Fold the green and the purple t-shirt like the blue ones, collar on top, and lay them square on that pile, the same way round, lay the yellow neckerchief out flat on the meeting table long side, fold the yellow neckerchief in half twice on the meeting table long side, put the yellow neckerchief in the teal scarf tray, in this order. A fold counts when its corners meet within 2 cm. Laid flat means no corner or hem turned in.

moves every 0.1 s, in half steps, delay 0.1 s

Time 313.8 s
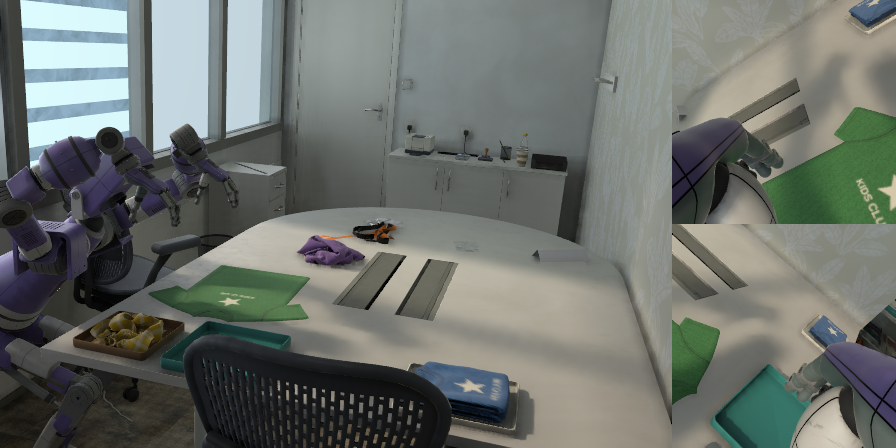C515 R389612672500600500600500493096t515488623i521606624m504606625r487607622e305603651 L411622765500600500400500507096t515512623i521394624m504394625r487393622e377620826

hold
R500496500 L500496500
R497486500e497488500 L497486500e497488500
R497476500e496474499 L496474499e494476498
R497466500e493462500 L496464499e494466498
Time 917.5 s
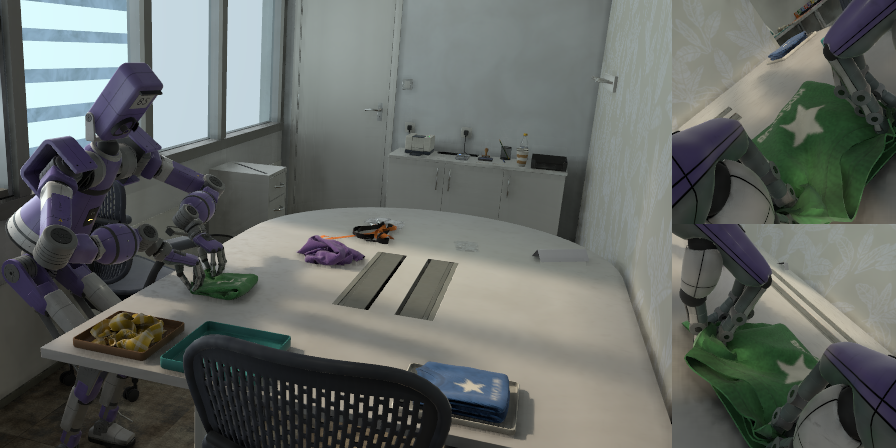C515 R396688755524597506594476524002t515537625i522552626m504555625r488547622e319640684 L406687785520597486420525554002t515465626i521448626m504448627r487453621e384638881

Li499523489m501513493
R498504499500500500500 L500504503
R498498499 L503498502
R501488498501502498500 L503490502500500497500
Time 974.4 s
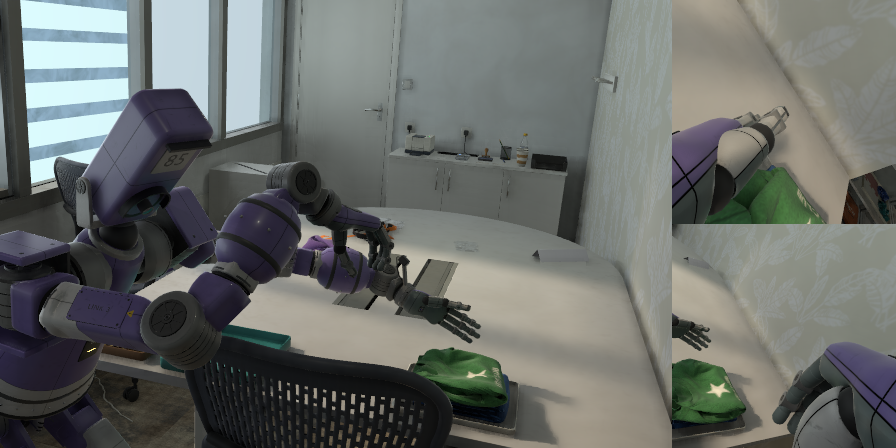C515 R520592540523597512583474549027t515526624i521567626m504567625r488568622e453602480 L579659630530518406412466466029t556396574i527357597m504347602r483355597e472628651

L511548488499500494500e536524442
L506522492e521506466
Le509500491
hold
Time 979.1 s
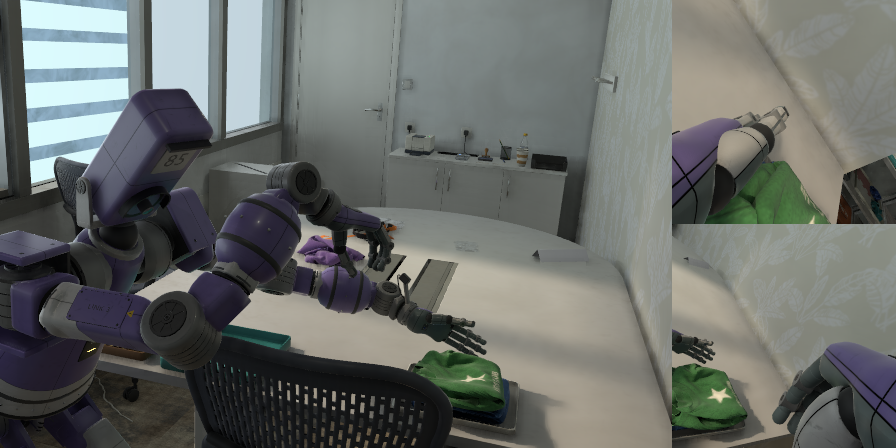C515 R520592540523597512583474549027t515526624i521567626m504567625r488568622e453602480 L581664622530516406411469466029t556396574i527357597m504347602r482356597e472636647

L498470523501498508500
L495458521501498508500
L491450516501498508500
L489448512500500507500
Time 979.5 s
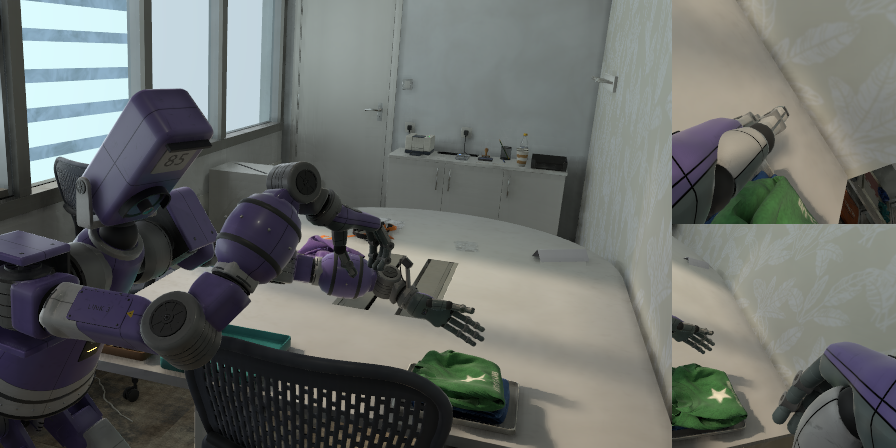C515 R520592540523597512583474549027t515526624i521567626m504567625r488568622e453602480 L580657627530518406413465465029t556396574i527357597m504347602r482355597e471631650

L489450509501500506500e486458530
L489460505502500504500
L493474503500500503500
hold
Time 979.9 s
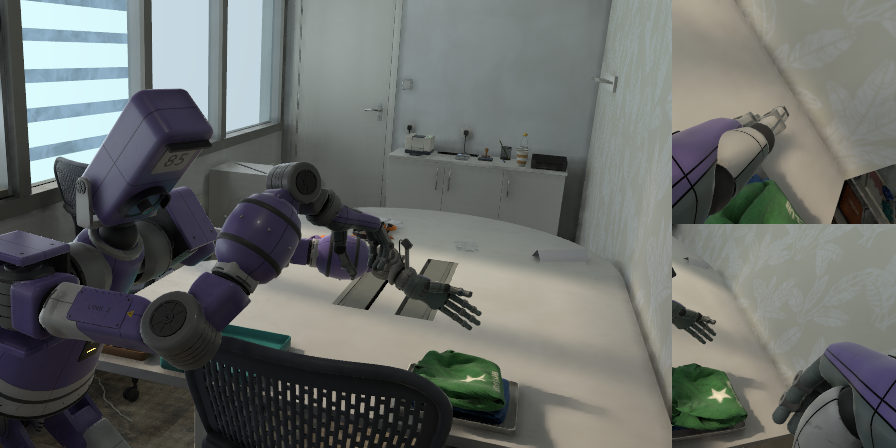C515 R520592540523597512583474549027t515526624i521567626m504567625r488568622e453602480 L578646629530521407415462464029t556396574i527357597m504347602r482355597e468623657

hold
hold
L499492484
L498484464500498497500
L495474448
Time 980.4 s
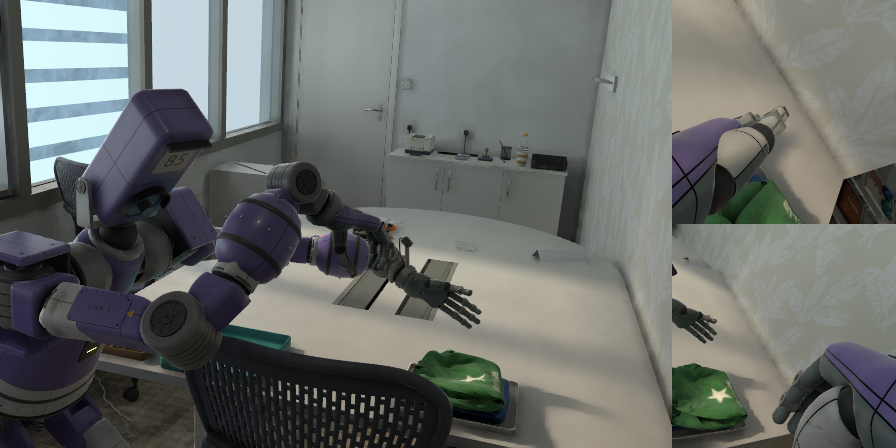C515 R520592540523597512583474549027t515526624i521567626m504567625r488568622e453602480 L578645627530520407415461464029t556396574i527357597m504347602r482355597e467622657

L495468435500498497500
L496470429
L496480429500500497500
L495490428500498497500
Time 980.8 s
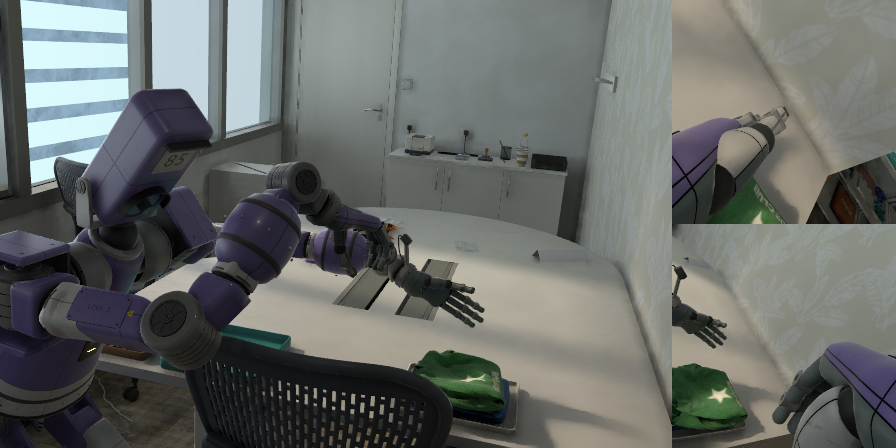C515 R520592540523597512583474549027t515526624i521567626m504567625r488568622e453602480 L577639614532520407415463463029t556396574i527357597m504347602r482355597e466618660

L493496424500498497500
L492500421500498497500
L490504417
L488506413
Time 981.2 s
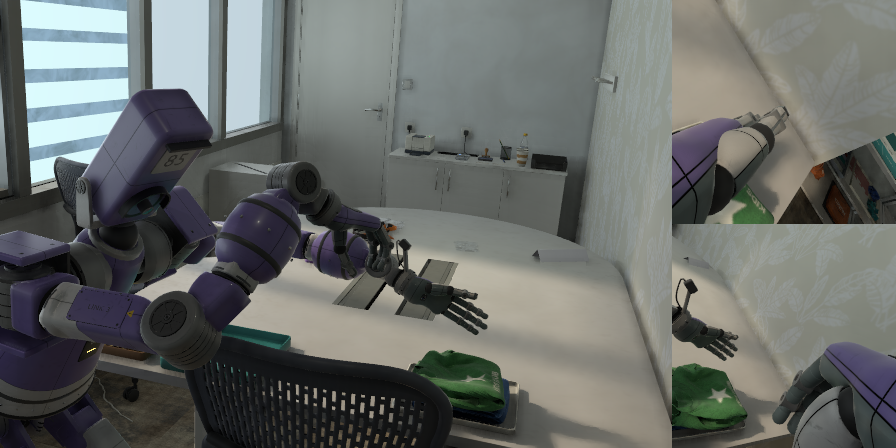C515 R520592540523597512583474549027t515526624i521567626m504567625r488568622e453602480 L575638600533519408414465462029t556396574i527357597m504347602r482355597e468617658

L488506416500498497500
L487508418
L489508421500498497500
L491508433500496497500e516536470
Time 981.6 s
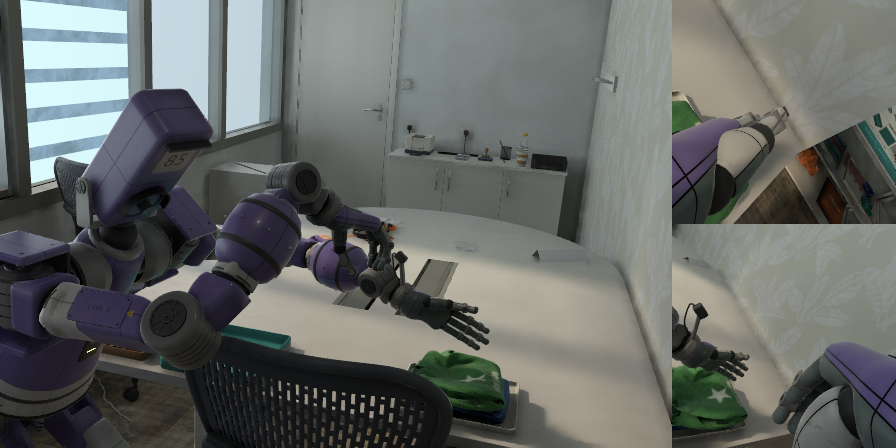C515 R520592540523597512583474549027t515526624i521567626m504567625r488568622e453602480 L572639578534519408414466461029t556396574i527357597m504347602r482355597e472621654

L492516438e515536469
L494532442500498497500e513542465
L496550443499500494500
L500564456
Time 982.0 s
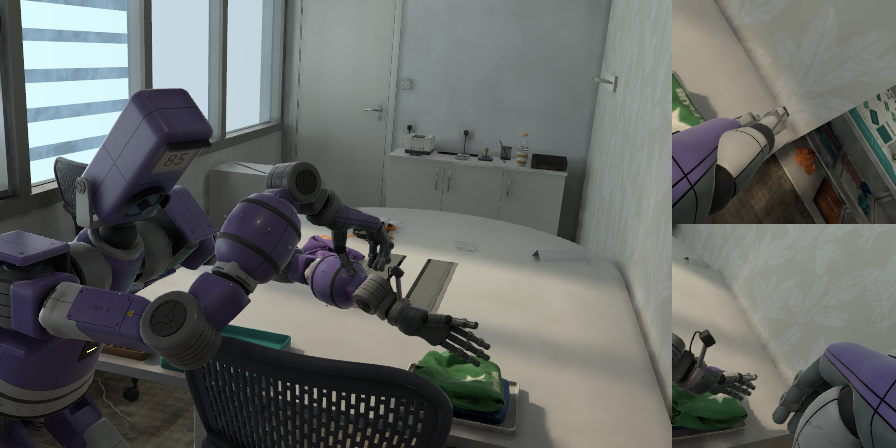C515 R520592540523597512583474549027t515526624i521567626m504567625r488568622e453602480 L571643564536518408414467460029t556396574i527357597m504347602r482355597e475630647

L500574468500500497500
L500574483500500497500
L499572494
L500562500
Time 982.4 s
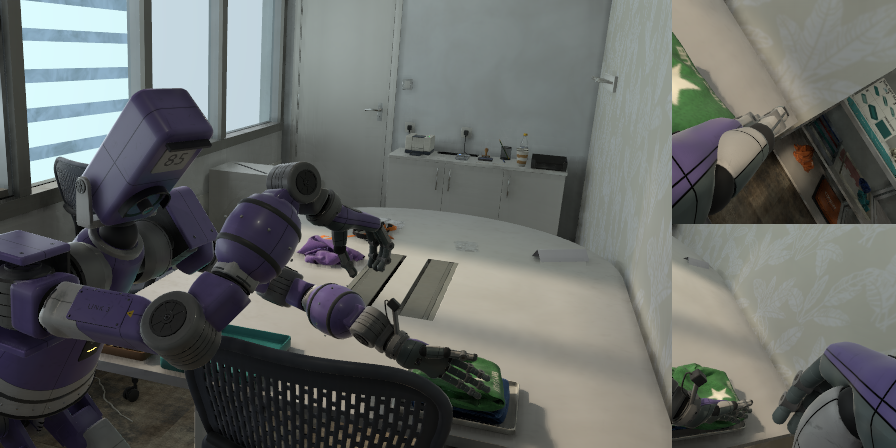C515 R520592540523597512583474549027t515526624i521567626m504567625r488568622e453602480 L570658557536516408413470460029t556396574i527357597m504347602r482355597e474642639

L500548500
L500528500
L500508500
hold
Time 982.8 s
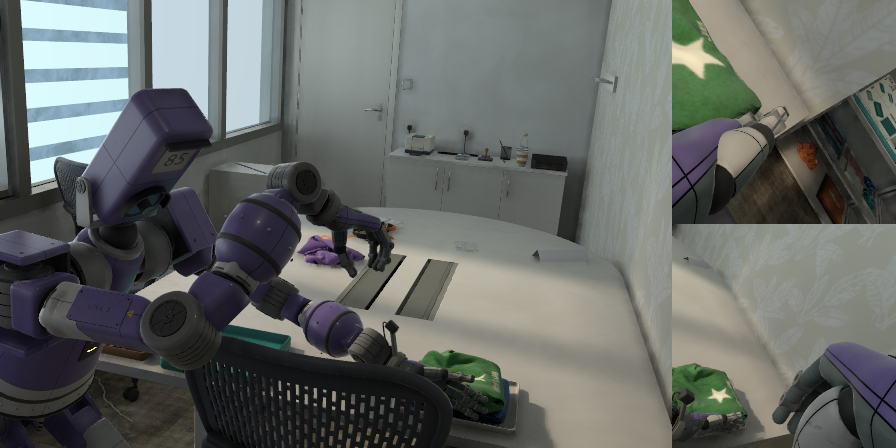C515 R520592540523597512583474549027t515526624i521567626m504567625r488568622e453602480 L570669557536516408413470460029t556396574i527357597m504347602r482355597e472647636

hold
hold
L501500506
L504500512
L505500521
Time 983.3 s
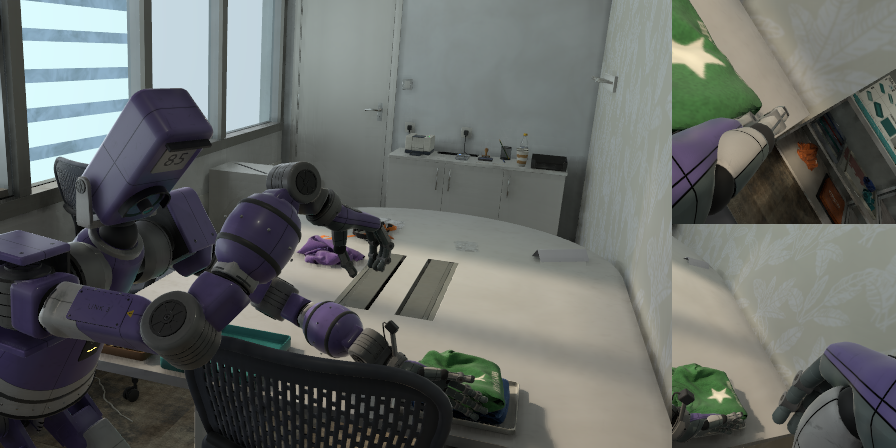C515 R520592540523597512583474549027t515526624i521567626m504567625r488568622e453602480 L570669557536516408413470460029t556396574i527357597m504347602r482355597e472647636

L507500525
L509500526
L507500525r500499500
L506502526
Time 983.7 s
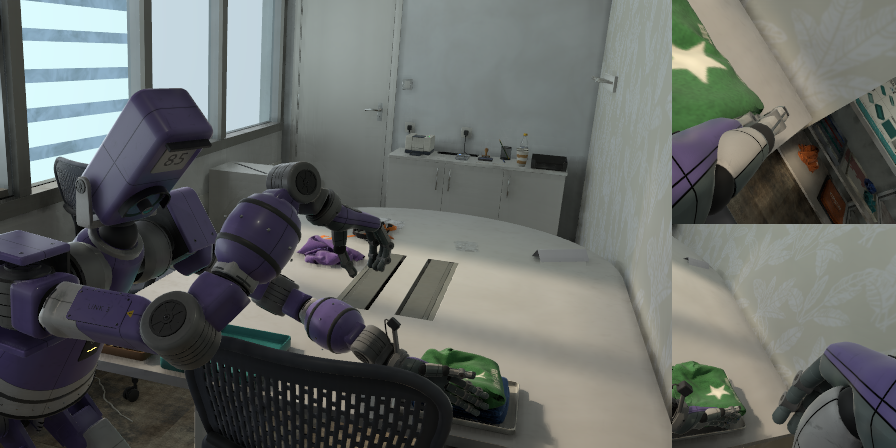C515 R520592540523597512583474549027t515526624i521567626m504567625r488568622e453602480 L572669561536516408413470460029t556396574i527357597m504347602r482356597e472645638

L506500526
L507500522
L504502515m500500499
L501502508
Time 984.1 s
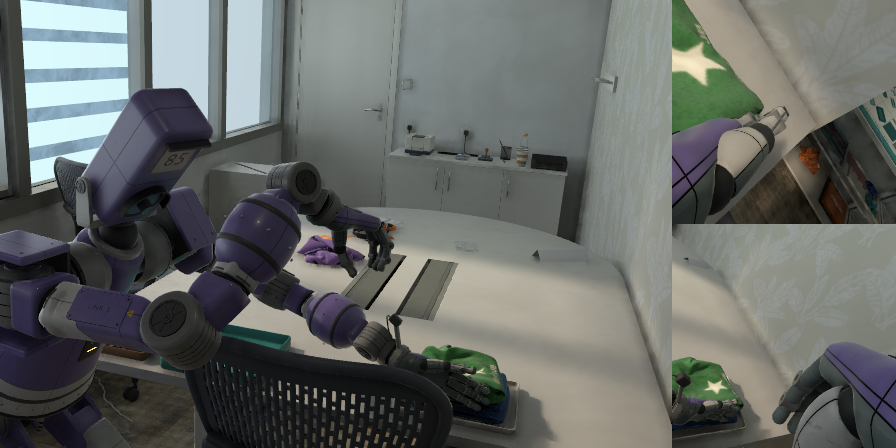C515 R520592540523597512583474549027t515526624i521567626m504567625r488568622e453602480 L573669567536516408413470460029t556396574i527357597m504347602r483355598e472642641

Lr499499499
hold
Lr499499498
Lr499500499
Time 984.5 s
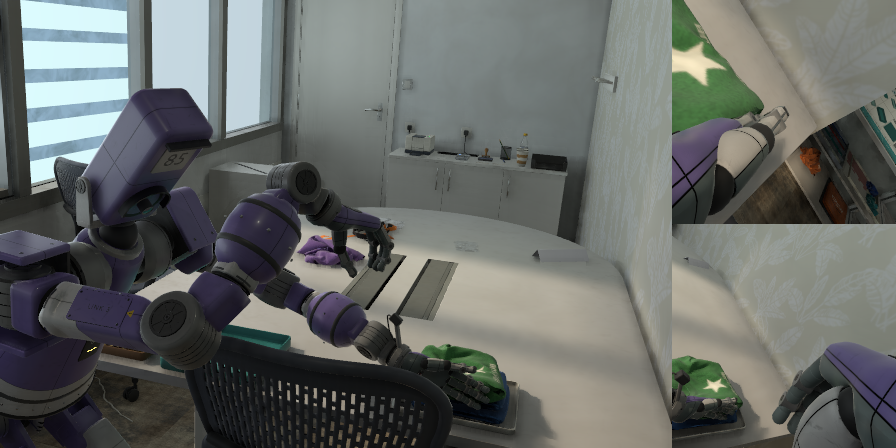C515 R520592540523597512583474549027t515526624i521567626m504567625r488568622e453602480 L573669568536516408413470460029t556396574i527357597m504347602r483355598e472642641

Lr499500498
Lr500501500
Lr501501500
L496496488r501501500e501502498
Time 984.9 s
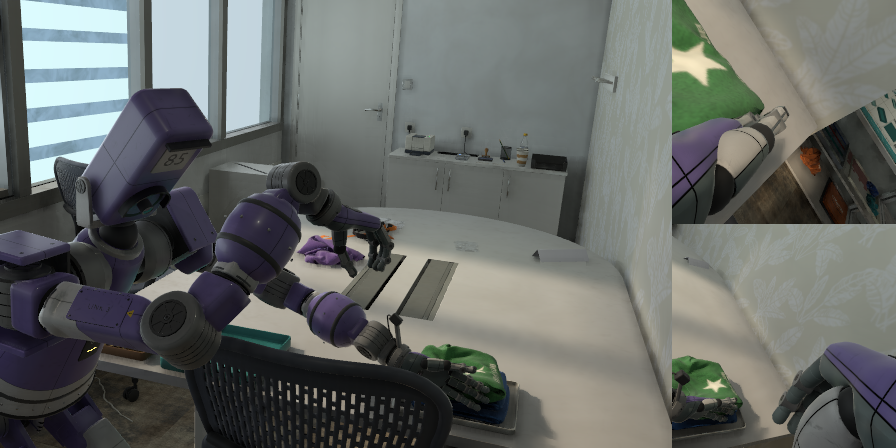C515 R520592540523597512583474549027t515526624i521567626m504567625r488568622e453602480 L573669568536516408413470460029t556396574i527357597m504347602r482359602e472642641

L490494469r500496494e501510491
L485480462e502506494
L484460471500500503500
L486440485
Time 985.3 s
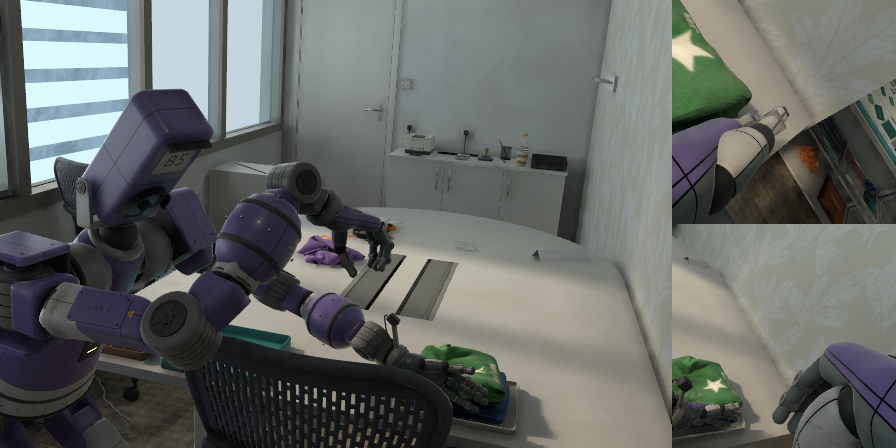C515 R520592540523597512583474549027t515526624i521567626m504567625r488568622e453602480 L571667563536516408413470460029t556396574i527357597m504347601r483359602e473643640

L488426489499500504500
L494426501499500504500
L499434512500502503500
L502440531500504503500
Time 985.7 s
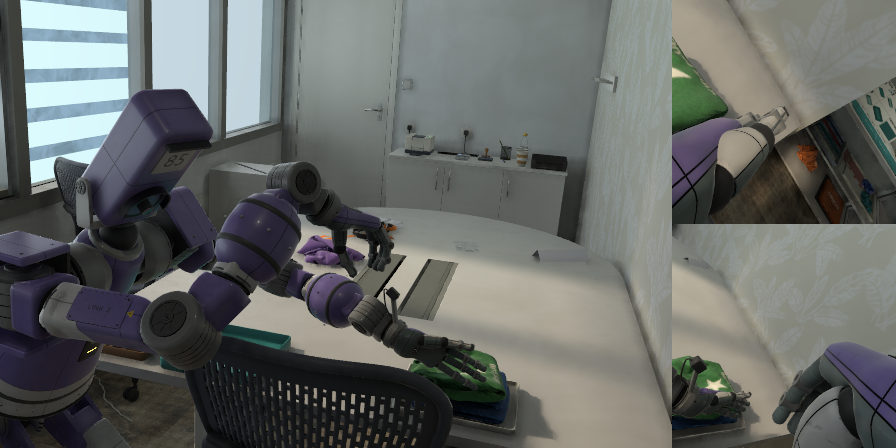C515 R520592540523597512583474549027t515526624i521567626m504567625r488568622e453602480 L569651561536517408415467460029t556396574i527357597m504347601r483358601e474636644

L506444551500504503500
L505450565
L507454573500502503500
L507466576500504503500
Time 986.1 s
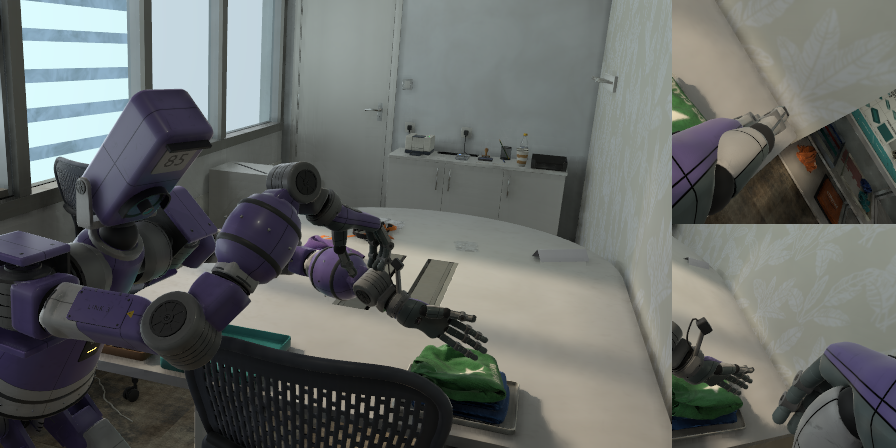C515 R520592540523597512583474549027t515526624i521567626m504567625r488568622e453602480 L570639573534518408415465461029t556396574i527357597m504347601r483358601e473624651

L508476575500504503500
L511488571
L510494569
L510500569
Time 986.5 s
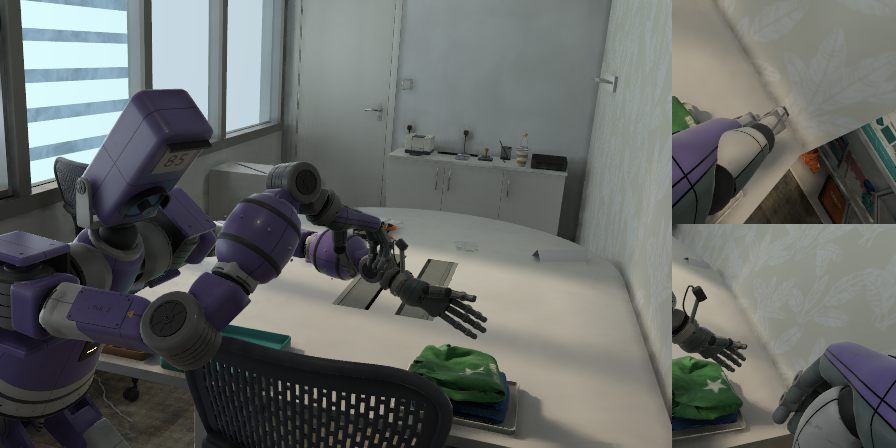C515 R520592540523597512583474549027t515526624i521567626m504567625r488568622e453602480 L572634589532519407414464463029t556396574i527357597m504347601r483358601e469616658

L510500569500502503500
L511502571
L512504572
L512506572e498496503
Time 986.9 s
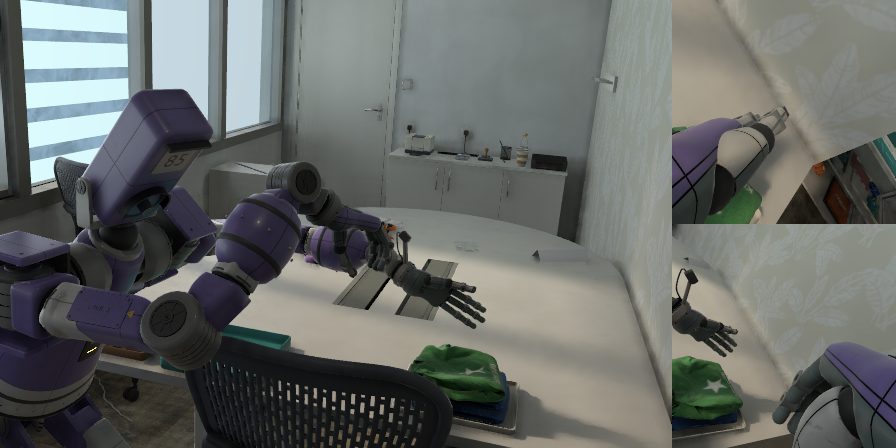C515 R520592540523597512583474549027t515526624i521567626m504567625r488568622e453602480 L574634602531520407415463464029t556396574i527357597m504347601r483358601e466615660

L512506572500500503500e501502498
L513504575e503510495
L513508575500502503500e510510490
L513504565
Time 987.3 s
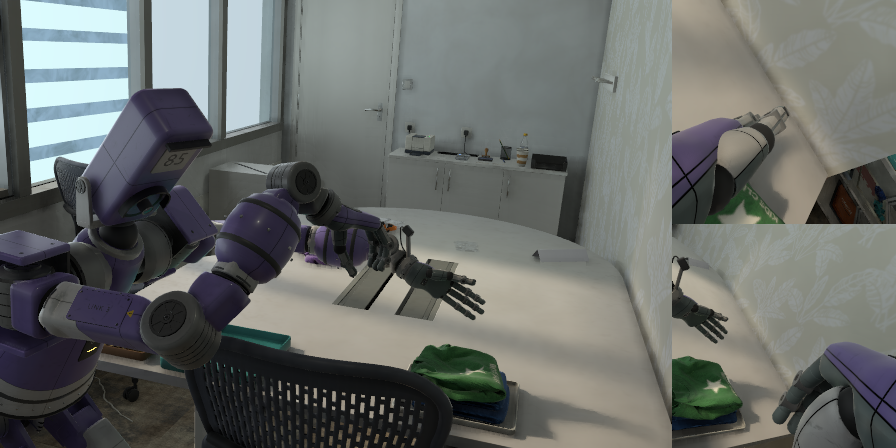C515 R520592540523597512583474549027t515526624i521567626m504567625r488568622e453602480 L578636621530520407415462464029t556396574i527357597m504347601r483358601e466616660

L510502551
L507502532
hold
hold
